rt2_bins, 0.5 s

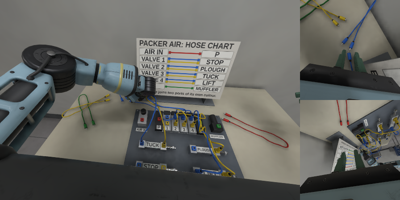R 464 -519 252, 26 70 -67, -94 34 0, 25. L 578 164 60, 34 56 -76, 86 -52 0, 26. Base. Head 5 50. Camera 174 7 523, 64 6 -76, 9 -100 0

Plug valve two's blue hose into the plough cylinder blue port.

0 128 128 128 128 128 128 197 132 127 104 128 128 145 196 128 128 128 128 128
